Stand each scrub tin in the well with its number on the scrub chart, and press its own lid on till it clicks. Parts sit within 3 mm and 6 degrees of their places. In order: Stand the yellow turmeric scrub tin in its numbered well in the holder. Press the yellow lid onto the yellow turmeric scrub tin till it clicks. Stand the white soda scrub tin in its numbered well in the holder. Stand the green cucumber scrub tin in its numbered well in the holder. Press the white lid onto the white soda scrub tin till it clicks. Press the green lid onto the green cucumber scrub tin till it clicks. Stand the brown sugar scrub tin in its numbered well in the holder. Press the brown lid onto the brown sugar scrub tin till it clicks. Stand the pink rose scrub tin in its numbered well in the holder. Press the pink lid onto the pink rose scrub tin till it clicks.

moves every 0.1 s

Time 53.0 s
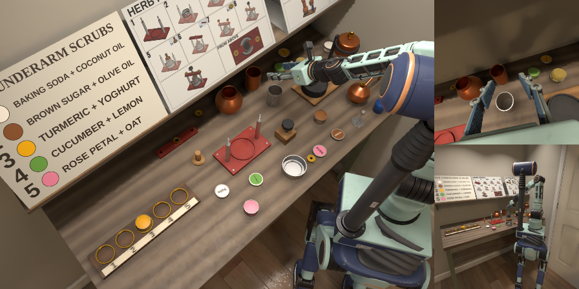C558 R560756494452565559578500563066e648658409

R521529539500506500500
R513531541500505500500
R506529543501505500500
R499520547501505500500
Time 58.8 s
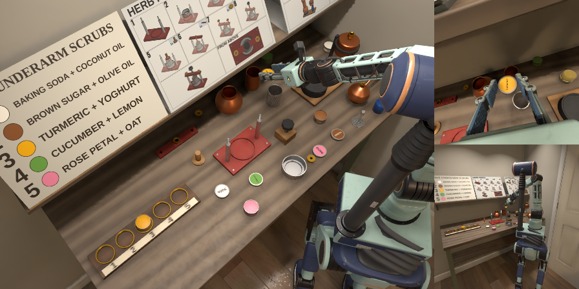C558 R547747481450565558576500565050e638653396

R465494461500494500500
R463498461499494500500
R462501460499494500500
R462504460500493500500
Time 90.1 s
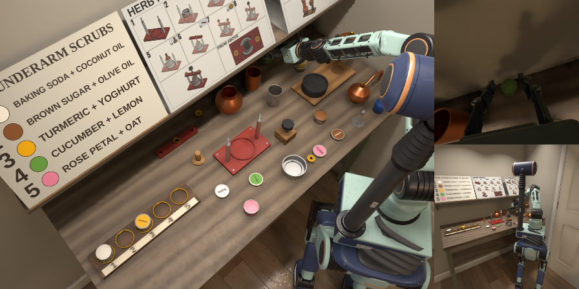C558 R557775537451561562578500562062e641682441

R495517507
R496519505
R498517503
R499511501
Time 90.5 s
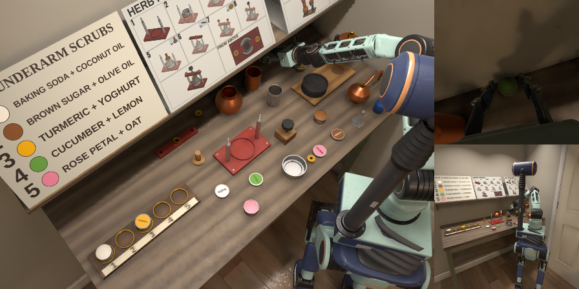C558 R555782539451561562578500562062e641688446

R500505500
R500503500500501500478
hold
R500501500
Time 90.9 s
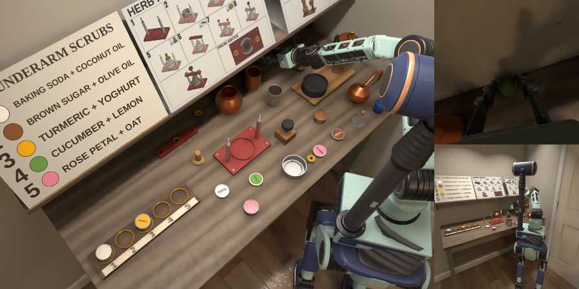C558 R555783539451561562579500562048e641690447

hold
hold
hold
R500499500500500499493
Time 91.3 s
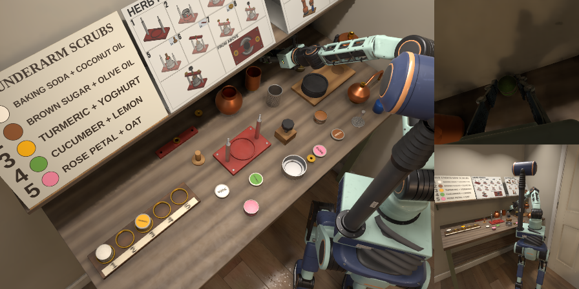C558 R555783539451561562579501562046e641690447

R500490500500500500504
R500480500
R503475497500500500500
R503477494
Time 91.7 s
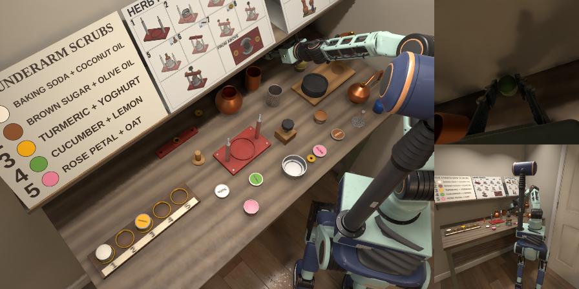C558 R556775538451561562579500562046e639684443

R502486495
hold
hold
hold
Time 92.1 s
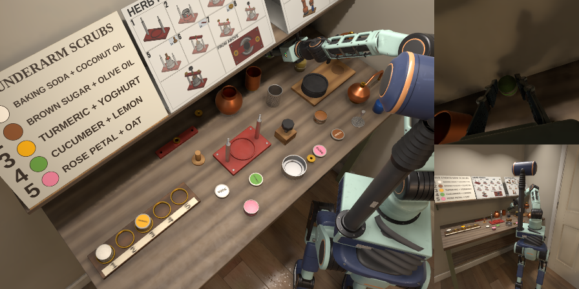C558 R556773538451561562579500562046e639681440

R505496492500499500500
R511494482
R518493470500498500500
R520494459500496500500
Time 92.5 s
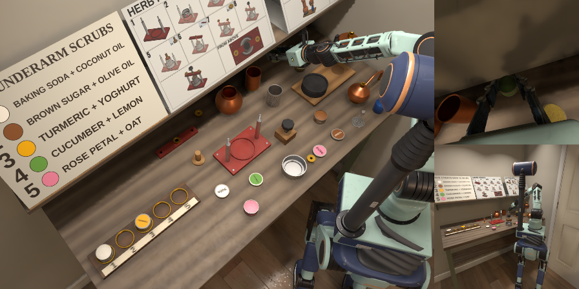C558 R562771528450561561577500563046e647678437

R517492452500495500500
R511489450499494500500e533486478
R499481454499494500500e518481474
R489473458499493500500e501475468
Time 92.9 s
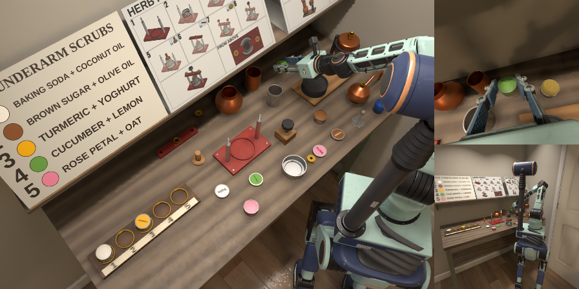C558 R565764507445561557572500570046e660671428

R481468461499493500500e488471463
R476466464500494500500
R472470465500494500500
R469475463500493500500
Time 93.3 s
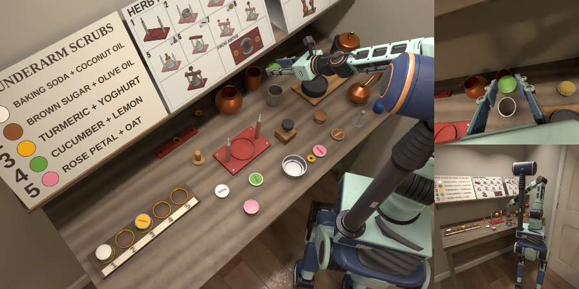C558 R554750491440561551565500576046e654659412

R467482462500493500500
R465487461500494500500
R464491460500494500500
R464494459499493501500
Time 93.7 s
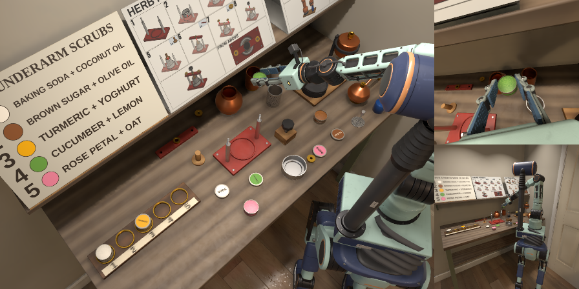C558 R538745473435561545557500582046e645654401

R465497460499493501500
R465499461500494500500
R464502460500494500500
R464503460500494500500
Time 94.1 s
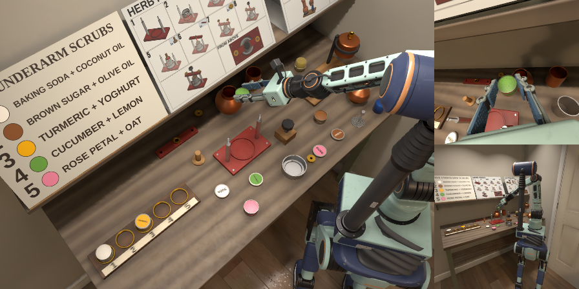C558 R523745456431561539550500587046e637653397

R464504460500494500500
R464505459500494500500
R465506460500494500500
R465507460500494500500
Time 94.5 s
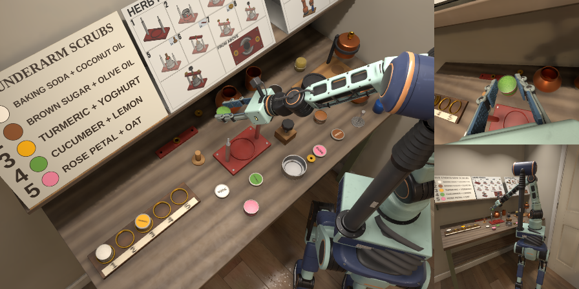C558 R507748438428562533542500591046e628654398

R466507460500493500500
R467508459500493501500e477508507
R468509459500493501500e475510507
R468510458499492500500
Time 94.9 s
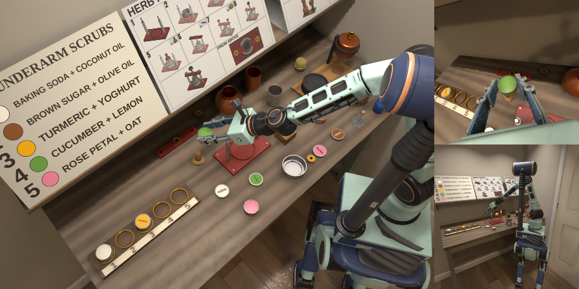C558 R492752420425561525532500595046e617658402

R469512459499492500500
R470514457500491501500
R471515456500491501500
R472515457500491500500
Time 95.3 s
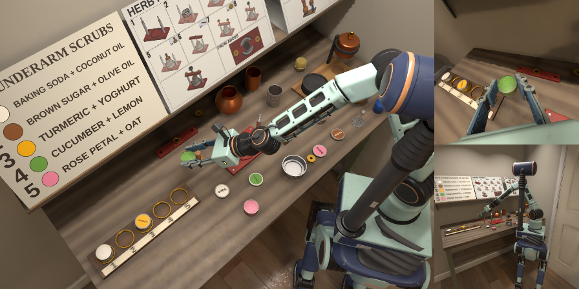C558 R479758401423562515519500598046e605665406

R473516458500492500500
R472516458500492501500
R472516458500491501500
R473516459499491500500
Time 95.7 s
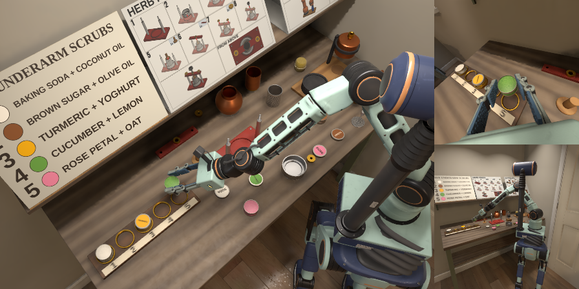C558 R466766382421562505507500600046e591674406

R478514464499492500500
R482512471500494501500
R488507481500496501500
R492504489
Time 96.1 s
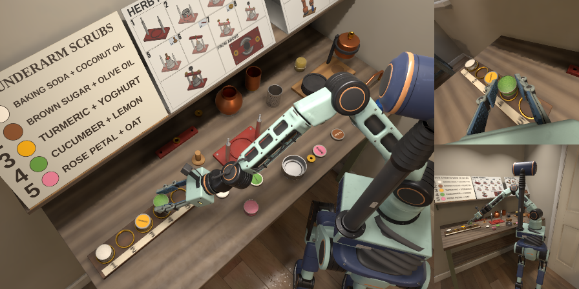C558 R459770371421561499499500600046e582681404

R497501496500498500500
R499500499500499500500
hold
hold
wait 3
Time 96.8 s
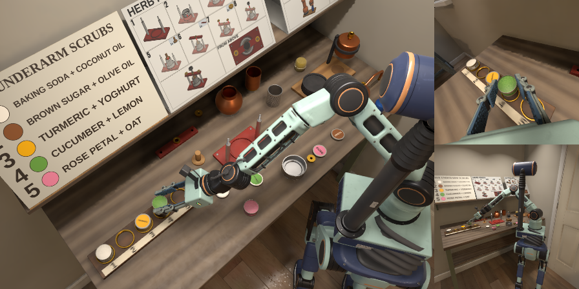C558 R459771370421561498498500600046e581682403

R500509500
R500517500
R500517500
R500512500
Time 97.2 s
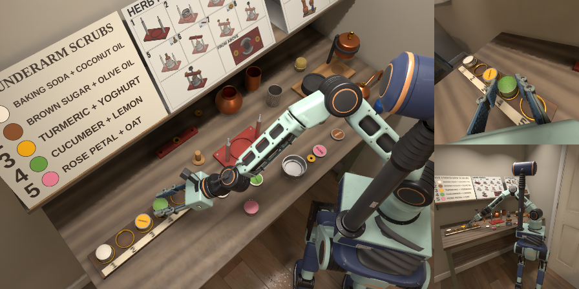C558 R458776370421561498498500600046e578686405

R500510499
R500509500500500500515
R500505500500500500509
hold
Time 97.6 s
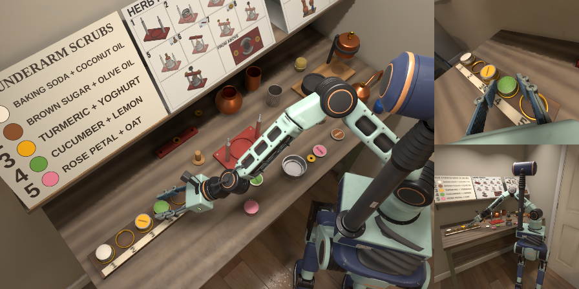C558 R458780370421561498498500600059e577688406

hold
hold
hold
R500492500
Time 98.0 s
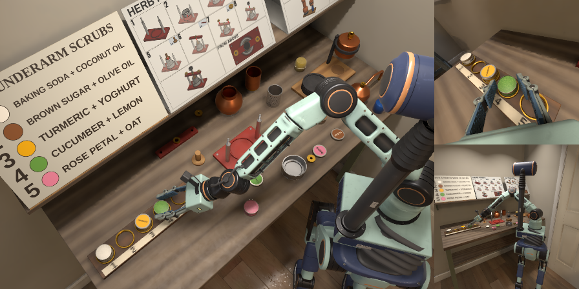C558 R458779370421562498498500600055e577688406

R501482501
R504472506500501500500e514481496
R508466512500503500500
R515469523500506500500
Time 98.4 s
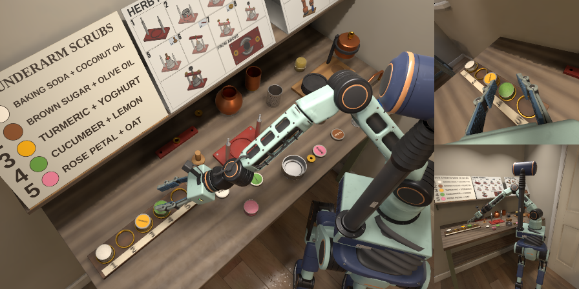C558 R461766374421561501501500600055e583680404

R521477533500508500522
R524487538500508500500
R525494539500508500500
R525499539500509500500
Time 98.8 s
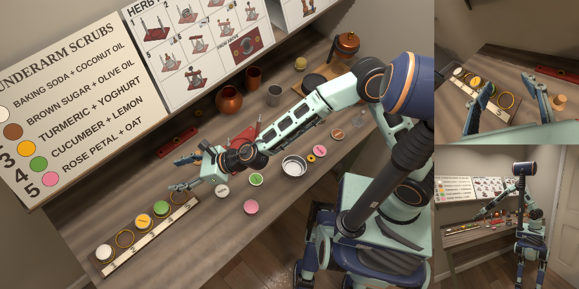C558 R472761391421561511514501599077e595671406

R523502536501508500500
R518503528501506500500
R512502519500505500500
R506501509
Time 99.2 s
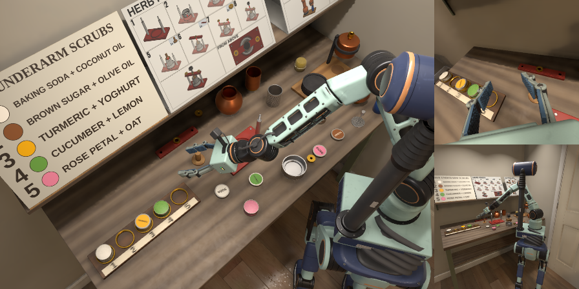C558 R479762401422561518523501597077e601669409

hold
hold
hold
B499500500
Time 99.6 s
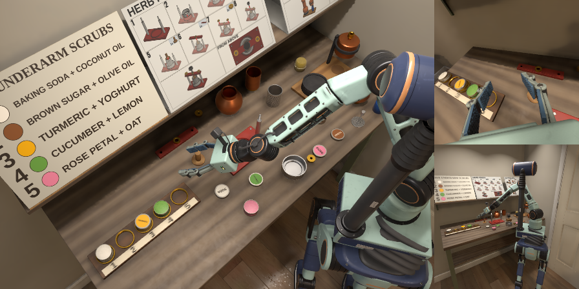C558 R479762402423561518523500597077e601668409

B495500500
B488500500
B479501500
B470501500
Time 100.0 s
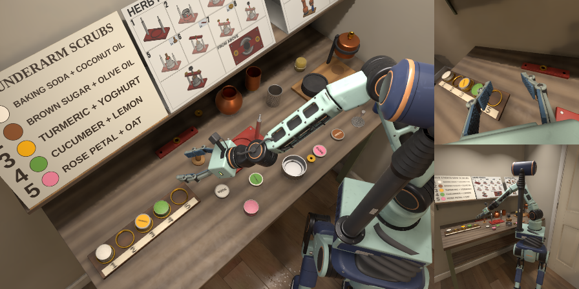C558 R477762395423561518523501597077e600668404

B462501500
B455501500
B448501500
B443501500
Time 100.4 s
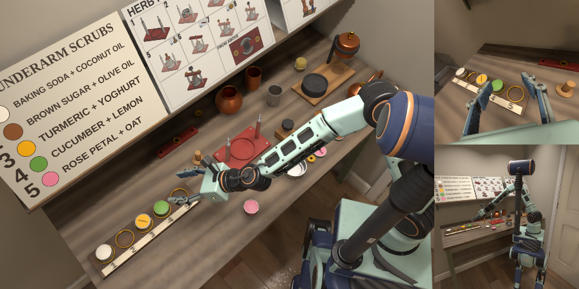C558 R472762375423561518523500597077e594668385

B438501499
B436502499
B433502500
B432501500
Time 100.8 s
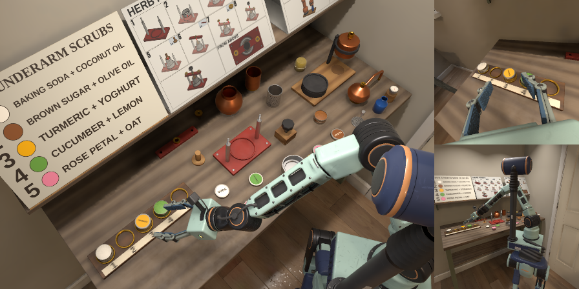C558 R464762347423561518523500597077e587668358

B432501500
B432501500
B435502500
B438502500
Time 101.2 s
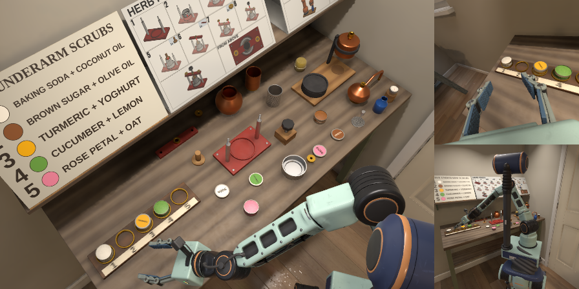C558 R456762319423561518523500597077e578668329

B442501499
B448501499
B454501500
B460501500
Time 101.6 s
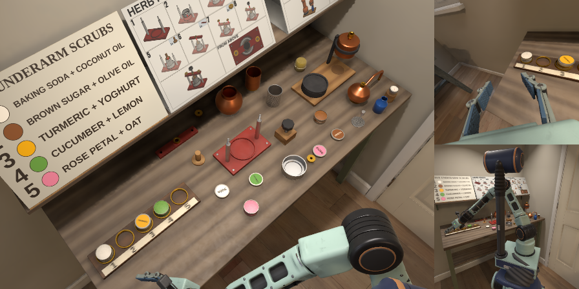C558 R450762297423561518523500597077e572668306

B468501500
R500500501 B477500500
B485500500
hold
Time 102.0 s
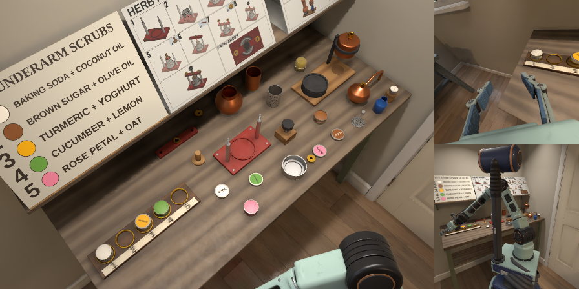C558 R447762289423561518523500597077e569668295

hold
hold
hold
hold
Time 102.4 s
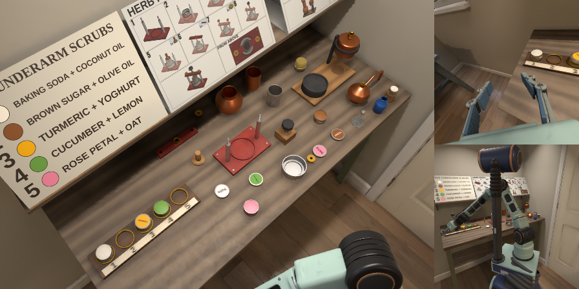C558 R447762289423561518523500597077e569668296

R506501509500502500500
R513502520500504500500
R520503531500507501500
R525504540500509501500
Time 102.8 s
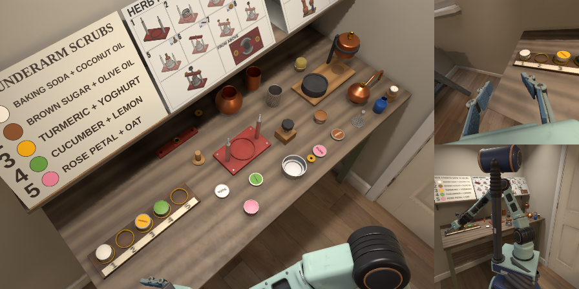C558 R454763299424560524531501595077e573667297

R529505544501510501500
R530506545501510500500
R531506546500511500500
R530504547500511501500
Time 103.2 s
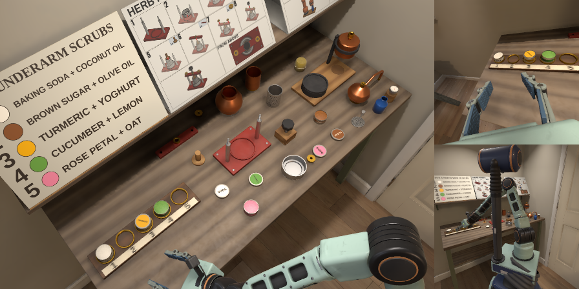C558 R467765319428559536545501589077e581666301

R530505546501510501500
R531506546501510500500
R531505545500511500500
R531505545500511501500
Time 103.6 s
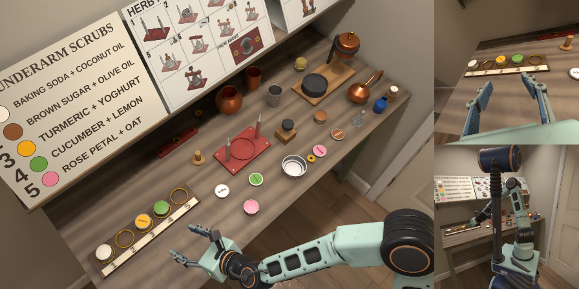C558 R481767339434558547559501581077e588665305

R530506545501510501500
R530506547501510500500
R530505546501511500500
R531505546501511500500
